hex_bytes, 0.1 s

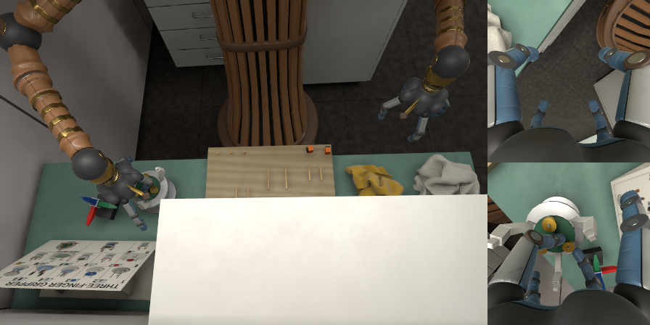R -463 990 263, -1 100 0, -95 0 -30, 26, tips 0 -23 179, 122 0 175, 2 22 178, -122 0 174. L 456 1016 514, 0 100 0, -100 0 2, 150, tips 0 85 179, 85 0 179, 0 -84 179, -84 0 179. Base. Camera 1125, -10 94 34, 99 10 0

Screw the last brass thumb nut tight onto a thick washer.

7F98077FD7F48065B0DA880080080084D8007CD7F380E7FC7998007C08008008008008008003B4800800800800800800800800800800800800800800800
